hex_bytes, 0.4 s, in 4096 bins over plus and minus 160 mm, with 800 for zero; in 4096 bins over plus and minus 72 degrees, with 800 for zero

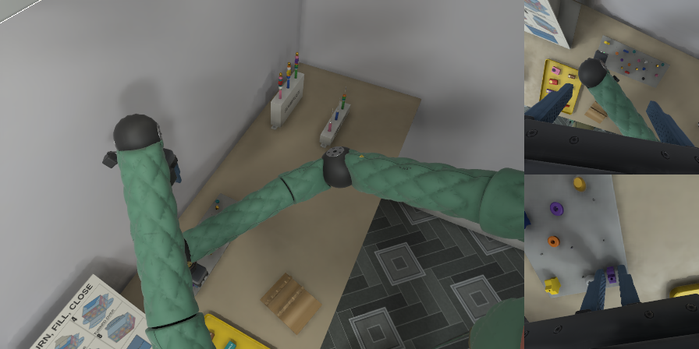R -242 1096 409, 0 100 0, 89 0 -46, 19. L -246 702 465, 0 100 0, 33 0 94, 110. Base. Camera 1123, -2 80 60, 100 2 0

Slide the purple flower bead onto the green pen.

8008008007FD7FF800EE9800800800800800800000800800800
